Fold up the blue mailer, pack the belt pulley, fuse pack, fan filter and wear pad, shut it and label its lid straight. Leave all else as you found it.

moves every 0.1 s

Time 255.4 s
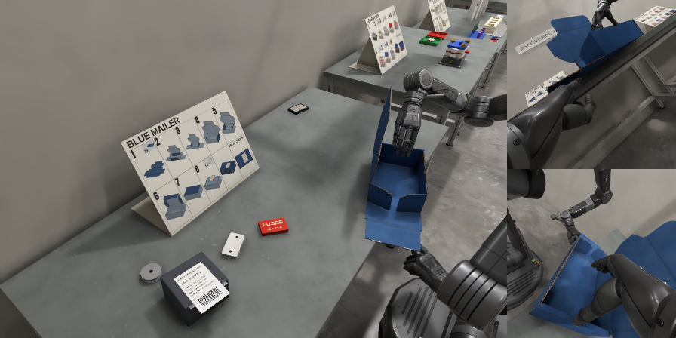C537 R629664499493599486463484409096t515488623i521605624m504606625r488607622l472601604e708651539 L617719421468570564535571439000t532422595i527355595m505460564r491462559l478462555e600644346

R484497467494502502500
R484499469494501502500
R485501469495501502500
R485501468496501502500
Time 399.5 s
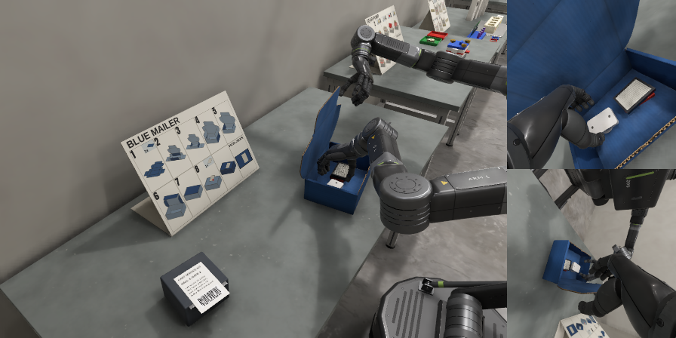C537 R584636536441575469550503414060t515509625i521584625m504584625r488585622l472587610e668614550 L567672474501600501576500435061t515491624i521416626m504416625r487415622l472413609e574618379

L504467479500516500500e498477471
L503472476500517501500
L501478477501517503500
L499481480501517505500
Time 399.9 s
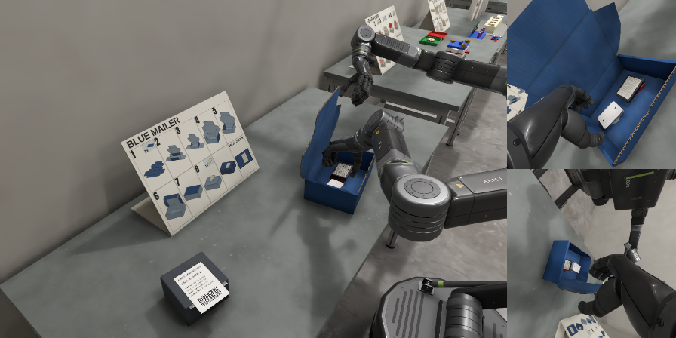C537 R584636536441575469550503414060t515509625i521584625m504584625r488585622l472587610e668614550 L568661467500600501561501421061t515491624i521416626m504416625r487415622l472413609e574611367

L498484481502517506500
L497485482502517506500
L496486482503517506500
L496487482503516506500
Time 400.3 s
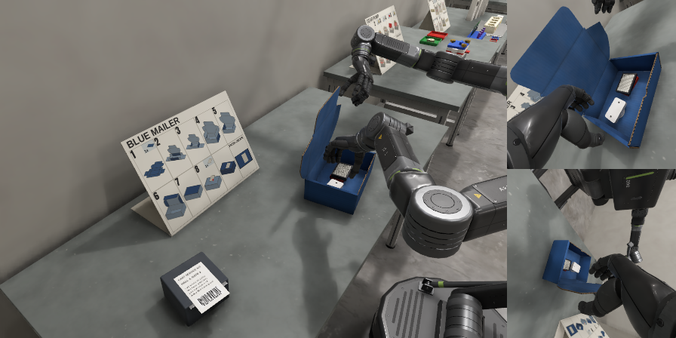C537 R584636536441575469550503414060t515509625i521584625m504584625r488585622l472587610e668614550 L566655459491599505538508408061t515491624i521416626m504416625r487415622l472413609e577608355

L495488482503516507500
L495489483502517507500
L495490483502517506500
L495490483502517506500
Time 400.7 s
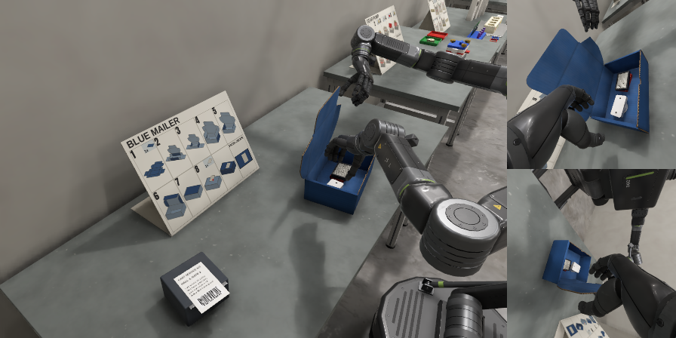C537 R584636536441575469550503414060t515509625i521584625m504584625r488585622l472587610e668614550 L564650452484598512515514402061t515491624i521416626m504416625r487415622l472413609e581607345

L495490484503517507500e510495482
L494491486503517507500
L494491487502517507500
L493492487502517507500
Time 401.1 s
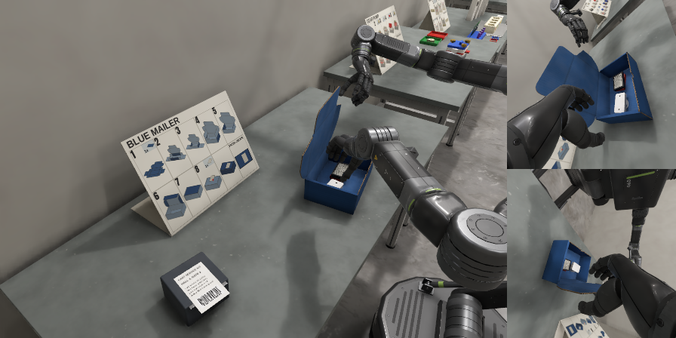C537 R584636536441575469550503414060t515509625i521584625m504584625r488585622l472587610e668613550 L561647447478596520490518402061t515491624i521416626m504416625r487415622l472413609e584605339

L493490488502517507500
L493491488502516506500
L492490490503517507500
L491490490503517507500
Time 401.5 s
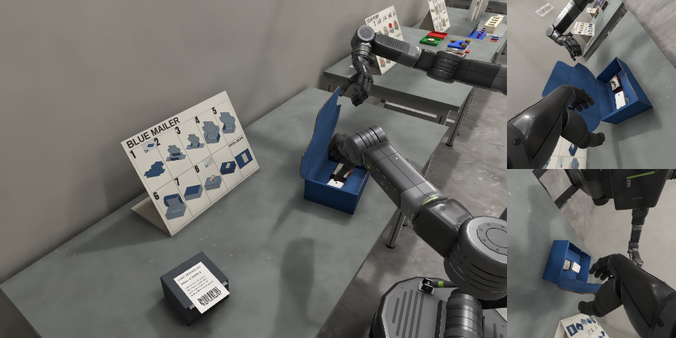C537 R584636536441575469550503414060t515509625i521584625m504584625r488585622l472587610e668613550 L557643443475593529466519408061t515491624i521416626m504416625r487415622l472413609e586607336

L490489491502517507500
L490489492502517507500
L490490493503517507500
L489491494503517507500
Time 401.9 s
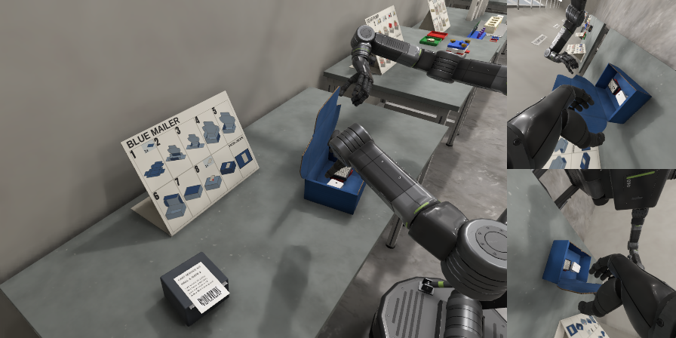C537 R584636536441575469550503414060t515509625i521584625m504584625r488585622l472587610e668613550 L553639440475589538444518419061t515491624i521416626m504416625r487415622l472413609e586608337

L489491495503517507500
L489492496502517507500e492499512
L490494498502516507500
L490495500502516507500
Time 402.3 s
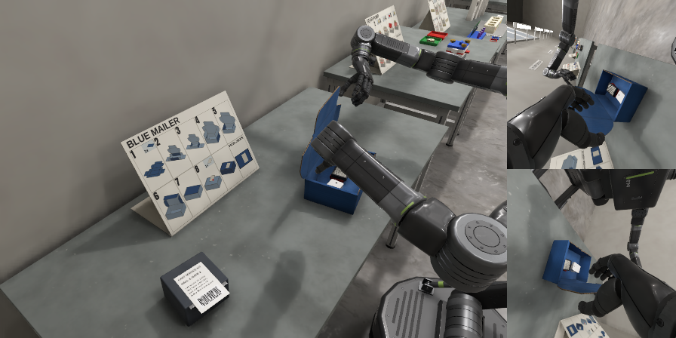C537 R584636536441575469550503414060t515509625i521584625m504584625r488585622l472587610e668614550 L548636439476585547425515435061t515491624i521416626m504416625r487415622l472413609e583609341

L491496502502517507500
L492498503502517507500
L492499505502517507500
L492500507502516507500
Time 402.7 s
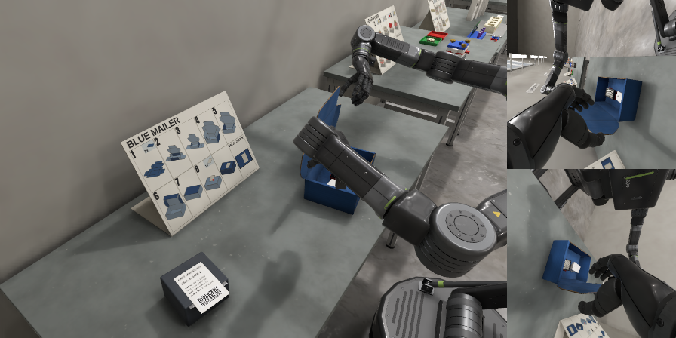C537 R584636536441575469550503414060t515509625i521584625m504584625r488585622l472587610e668614550 L544635440481581555411509455061t515491624i521416626m504416625r487415622l472413609e579610348

L491500510502516507500
R500501499 L490500512503517507500
R498504498 L489500513503517507500e490495534
R494508496 L490501513502516507500
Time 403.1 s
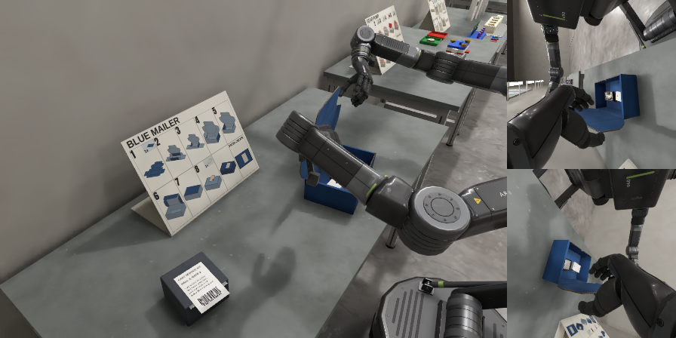C537 R584637536441575469550503414060t515509625i521584625m504584625r488585622l472587610e667614550 L540636445487577562402502478061t515491624i521416626m504416625r487415622l472413609e575610360

R491511494 L491501513502514506500
R489514493 L493507516501511505500
R489514493 L495516519
R490512493 L498521520
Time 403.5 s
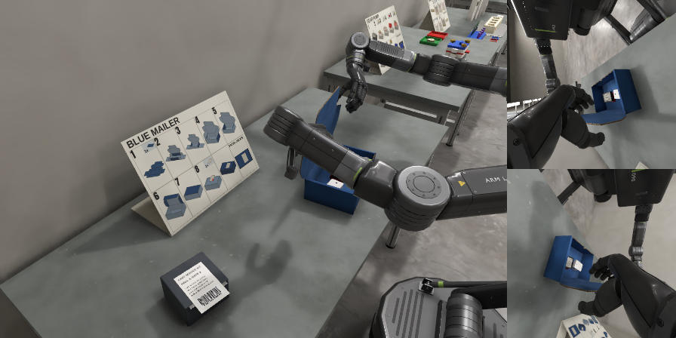C537 R579642534441575469550503414060t515509625i521584625m504584625r488585622l472587610e664616547 L537639452492575566400496493061t515491624i521416626m504416625r487415622l472413609e573609373

R493510494 L500521517
R496506496 L501514512
hold
L501501500
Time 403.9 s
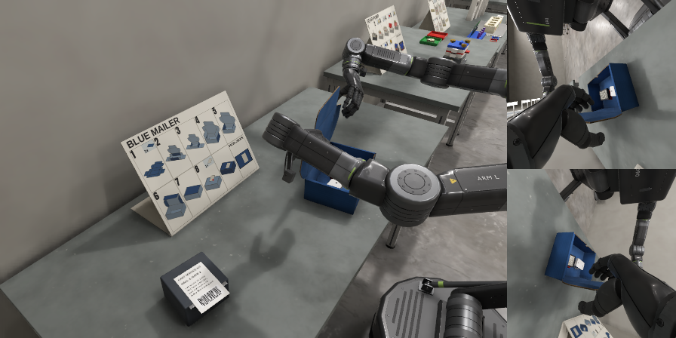C537 R577646532441575469550503414060t515509625i521584625m504584625r488585622l472587610e662617546 L537646457492575565400496493061t515491624i521416626m504416625r487415622l472413609e573612377

hold
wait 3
L501498500
hold
L502498500
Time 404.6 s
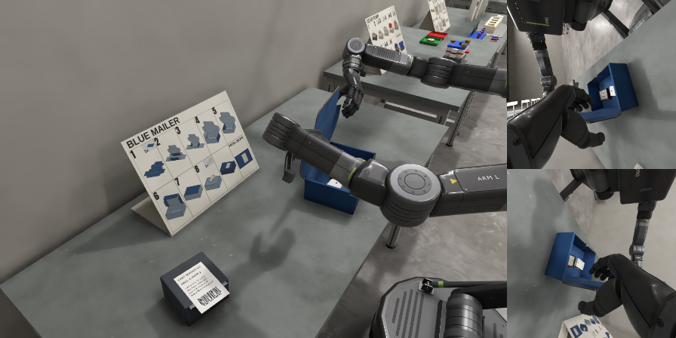C537 R577646532441575469550503414060t515509625i521584625m504584625r488585622l472587610e662617546 L537645457492575565400496493061t515491624i521416626m504416625r487415622l472413609e573612377

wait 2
L501499499
R501499499t500502500i500498500m500497500r500497500l500498500 Lt500497500i500502500m500503500r501503500l500503500
R500500498t500504500i500495500m500495500r500495500l500496500 L501499501t500495500i500504500m500505500r501505500l500505500
R499500497500500501500r500495500 L502500503t500495500m500505500
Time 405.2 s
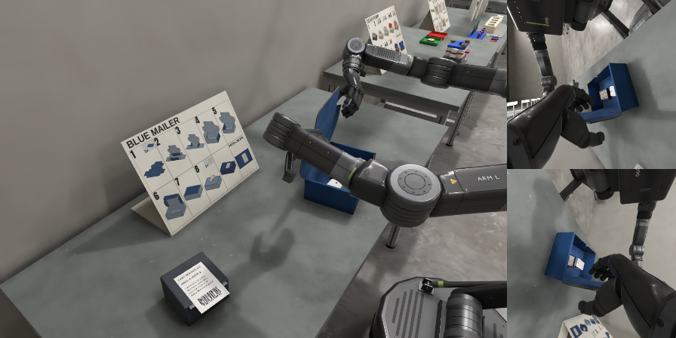C537 R577646532441575469550503414056t515511625i521583625m504582625r488583622l472584610e662617546 L537645457492575565400496492056t515489624i521417626m504418625r488417622l472416609e573612377

R499500497t500504500i500495500m500495500r500495500l500497500 L502500504t500495500i500504500m500505500r500505500l500505500
R500500498501501501500t500504500i500495500m500495500r500495500l500497500 L502500502t500496500i500505500m500505500r500505500l500505500
R502500498t500504500i500495500m500495500r500495500l500497500 L503499500500499500500t500496500i500505500m500505500r500505500l500505500
R504499497500502500500t500504500i500495500m500495500r500495500l500497500 L504499499500498500500t500496500i500505500m500505500r500505500l500505500
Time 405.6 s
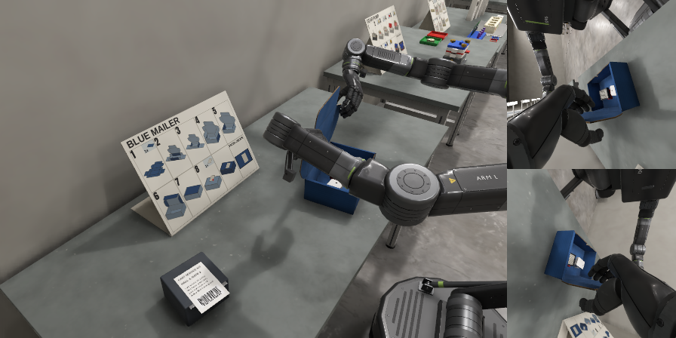C537 R576646531440574470549505413045t515516625i521576626m504576625r488577622l472580610e662618546 L537646458492575565400496492045t515484624i521423626m504424625r488423622l472422609e573612378

R505499497499502500500t500504500i500495500m500495500r500495500l500497500 L505499498500497500500t500496500i500506500m500505500r500505500l500505500
R505499497500502500500t500505500i500495500m500495500r500495500l500497500 L505499497t500496500i500506500m500505500r500505500l500505500
Rt500505500i500495500m500495500r500495500l500497500 L504498497t500496500i500506500m500505500r500505500l500505500
Rt500505500i500494500m500495500r500495500l500497500 Lt500496500i500506500m500505500r500505500l500505500
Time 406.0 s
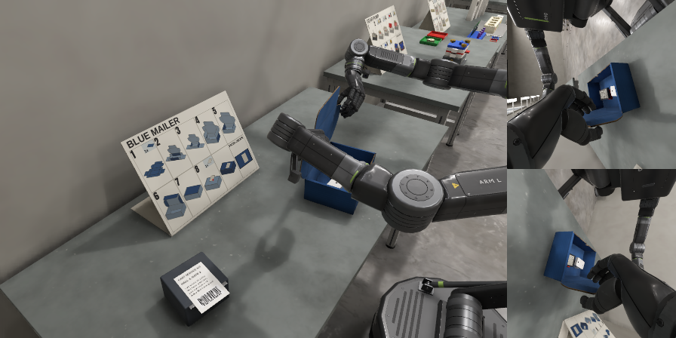C537 R577646530440574471547505412034t515521625i521570626m504570625r488571622l472577610e665619547 L539646458490575565401496489034t515479624i521430626m504430625r488429622l472428609e574613375

Rt500505500i500494500m500495500r500495500l500496500 Lt500496500i500507500m500505500r500505500l500505500
Rt500505500i500494500m500495500r500495500 Lt500495500i500507500m500505500r500505500l500505500
Rt500506500i500494500m500495500r500495500l500496500 Lt500495500i500507500m500505500r500505500l500505500
Rt500506500i500494500m500495500r500495500l500495500 Lt500495500i500507500m500505500r500505500l500505500
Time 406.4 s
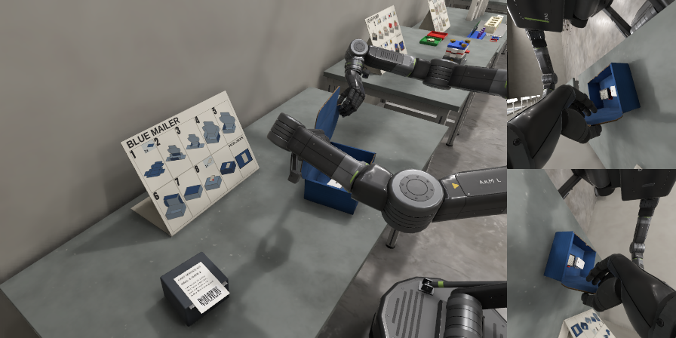C537 R577646531440574471547504412022t515526625i521563626m504564625r488564622l472573610e665619547 L538646458490575565401496489022t515474625i521438626m504436625r488435622l472434609e574613375

Rt500506500i500494500m500495500r500495500 Lt500495500i500507500m500505500r500505500l500506500
Rt500505500i500494500m500495500r500495500l501494500 Lt500495500i500507500m500505500r500505500l500505500
Rt500501499i500494499m500495500r500499500l501494500 Lt499500500i500507500m500505500r500505500l500506500
Ri500494499m500495500l500494500 Li500506499m500506500r500505500l501506500
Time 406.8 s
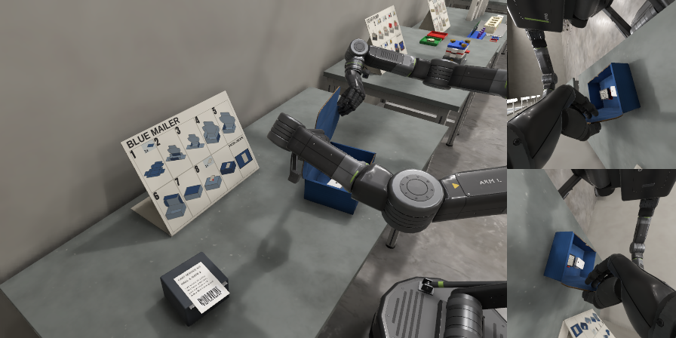C537 R577646531440574471548504412011t516531625i521556626m504558625r487561622l473566610e665619547 L539646458490575565401496490012t516471625i521446626m504442626r488440622l472440609e574613374

Ri500495500m500495500r500501499l500494500 Lm500506500r500500499l501503500
Rm500495500l500494500 Lm500506499l501500500
R502499499500501500500t500503500i500500499m500500499r500499500l500492500 L501499499500499500500t501490498i500504499m500500499r500502499l500502499
R503499498499502500500t501510498i500497498m500499499r500499500l500491499 L504499499t501484496i499507498m500501498r500501500
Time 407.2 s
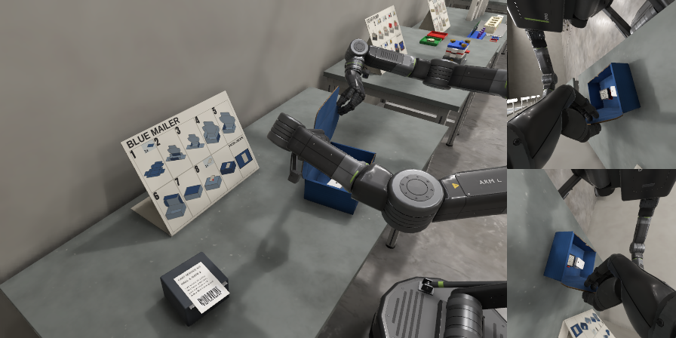C537 R577646530440574471547504412008t515529624i521551625m504554626r488561621l472559610e665619547 L539646458490575565401496489008t515472625i521450625m504447626r488441621l473443609e574613374

R503499497499502500500t501517495i500495497m500498498l500498499 L506500499500498500500t502480494i499509496m501502497
R503499497499502500500t501517494i499494497m500497498r500498499l501497499 L506500499501497500500t501485495m501505497r500502499l501501500
R503499498499503500500t501515495i499495498m500496498l501497499 L504499499501497500500t501485496i499508497m500506498l501501500
R503499497499504500500m501495498l501498499 L503499499500497500500t501486496r500501500e500498493
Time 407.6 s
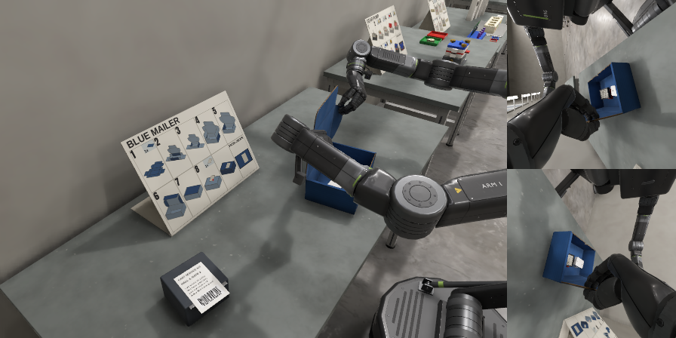C537 R578646530439574472545503411001t516535623i520549623m504554624r488559621l472556610e667620548 L540646457488575565401496486001t515466624i521453624m504447624r488443621l472444609e574614371

R503499497500504500500l501497499e507501504 L504499499500496500500l501502500e501498493
R503499497500505500500i500495498 L505499500500495500500l500501500e502500491
R503499497500505500500l500499500 L505499500501494500500
R504500496499506500500m500495498 L505500499501494500500
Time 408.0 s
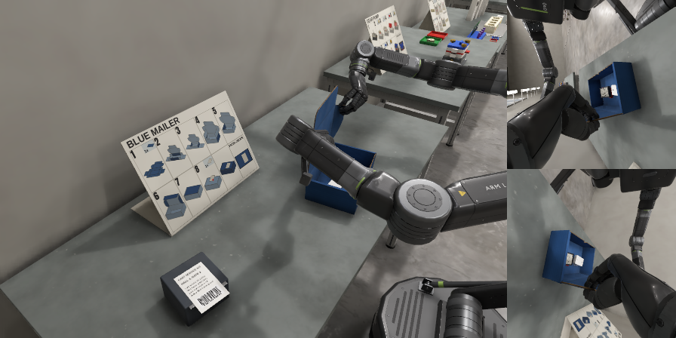C537 R579646529437574476539503408001t516535623i520548623m505553624r488559621l472555609e671621550 L541646457484575564402496480001t515466624i521454624m503448625r488443621l473446609e575614367

R504499495499507500500t501514495l500499500 L505499499500493500500
R504499495500508500500 L506499500500492500500
R504499495500509500500 L507499500501491500500
R505499493499510500500 L508500500501491499500
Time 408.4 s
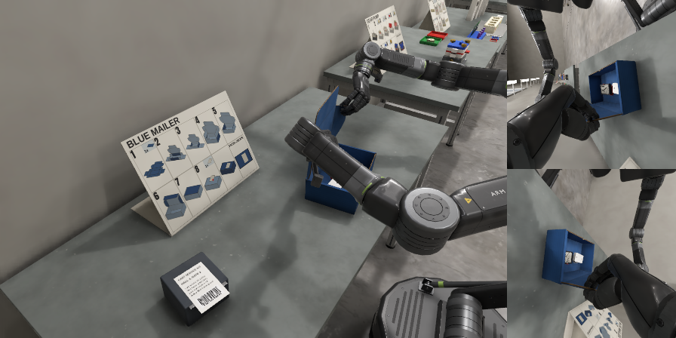C537 R580646528435574483529503404001t516535623i520548623m504553625r488559621l472555609e676622552 L543646457477575563405496470001t515466624i521454624m503448625r488443621l473445609e576615362

R505499493499510501500 L509500500501490499500
R505499493499510501500 L509499501500489500500
R504500493499511500500 L509499501501489500500
R504499492499512500500 L509499501501489500500t501488496i500506497m501503498r500501500
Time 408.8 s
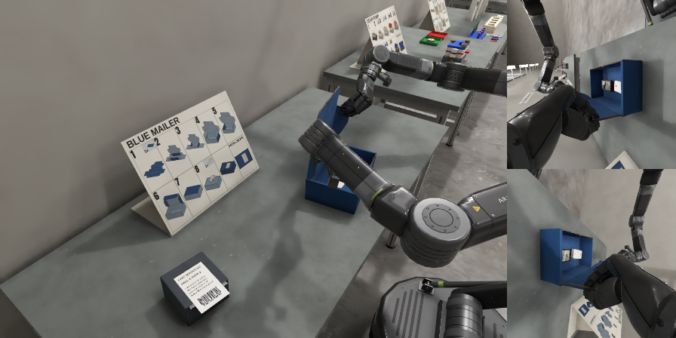C537 R581646525433573491515502401000t516535623i520548623m504553624r488559621l472555609e682624554 L546646457469574559410497456000t515466624i521454624m503448625r488443621l473445609e578615356

R504500491499512500500 L509499502501489500500t501490497i500505498e504496487
R503500490499511501500 L510499503501488500500t501491497
R503499490500511501500 L509499503501488500500t501489497m500502499
R502499491500511500500e509495504 L509500504500489499500t501487496i499506497r500501500
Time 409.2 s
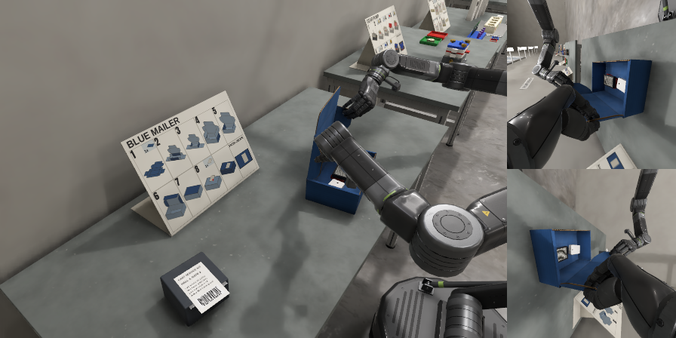C537 R582647522432573502499502400000t516535623i520548624m504552624r488559621l472555609e687624555 L548646458460574554418498442001t515467624i521454624m504449624r488444621l473446609e579614350

R501499492499510500500 L508499504500490499500t501485495i498507497m500502499
R501499494499508500500 L506499503501492500500
R501499495499506501500 L505499502501495500500t501484495i499508496m500504499r500501500
R501499496 Li500509496
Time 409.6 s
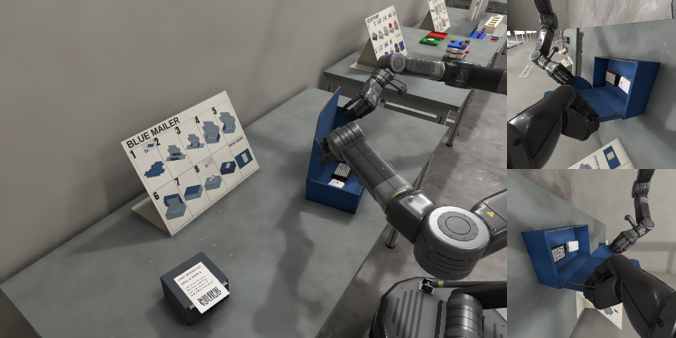C537 R583647520432573509487501401000t516536623i521548624m504552624r488559621l472555609e690623556 L550646459454574549426499433000t515466624i520454624m504449624r488445621l473446609e580613348

R500499498500501500500 L502498501500499500500m500503499
Lr500501500
hold
R501499499 L501499500
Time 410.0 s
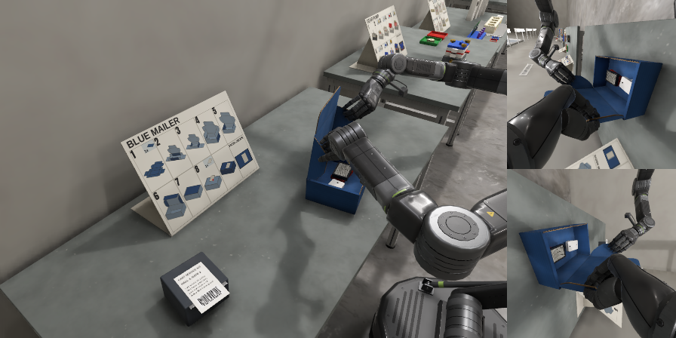C537 R583647520433573510486501401000t516536623i521549624m504552624r488559621l472555609e690623556 L551646459454574549426499432000t515466624i523454624m504450624r488446621l473446609e580612348

R501499499501500501500 L502500500500499501500
R501500500501501501500 L503501500500497502500
R501501499501503501500 L505502501500494502500
R501501496501506501500t501513496i500493498l501499500 L506502503500493501500
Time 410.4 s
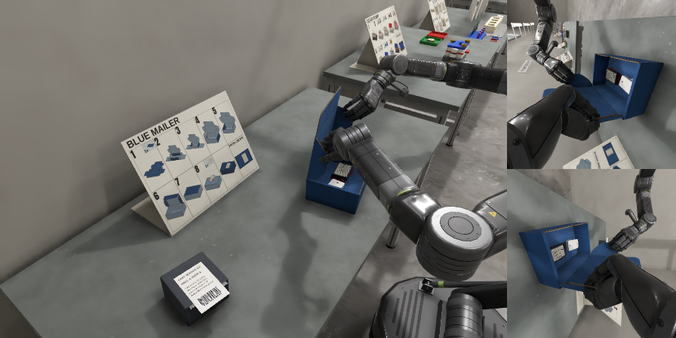C537 R583647520432572513483502401000t516536623i521549624m504552624r488559621l472555609e690623556 L552647459450573546430498428000t515466624i522454624m504450624r488446621l473446609e580612348

R500500493500508501500 L507501505501491500500
R499500491500509500500 L507501506501491500500e499492501
R499500491499510500500 L507501507501490500500i497509496r500501499
R498500491499510501500 L506500507500490500500
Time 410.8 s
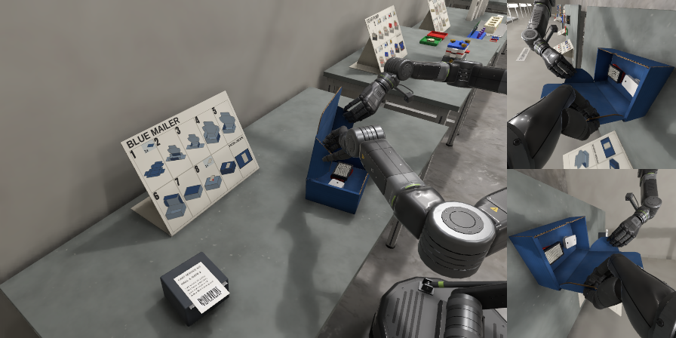C537 R582647517434572521471501404000t516535623i522548624m505551624r488559621l473554609e691622557 L554647461444572540440499420000t515466624i521454624m504450624r488447621l473446609e580609348

R498500491499509501500 L506500507500491500500
R498499491500509500500 L505500508501491500500
R497499491500509500500m500499500l500499500 L505499508501491500500t502484495m500501500
R497500492500508500500 L504499508501492500500
